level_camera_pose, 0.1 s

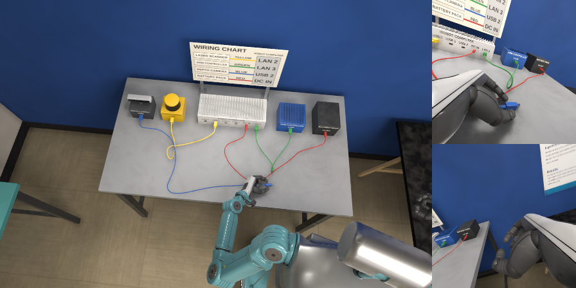R 823 1253 284, -74 50 45, 50 -4 87, 8, tips 18 30 106, 18 64 108, 7 43 74. L 246 1417 406, 86 50 9, 8 4 -100, 12, tips 15 -28 124, 15 -66 126, 6 -43 74. Base. Camera 1434, 1 92 40, 100 -1 0
R706813321426550545550496587008t500500500i500500500m500500500 L561854352586550509508504400012t500500500i500500500m500500500 B500500500

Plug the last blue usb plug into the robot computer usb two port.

R706813321426550545550496587009 L562855352586550509508504400012t499500500i500499500
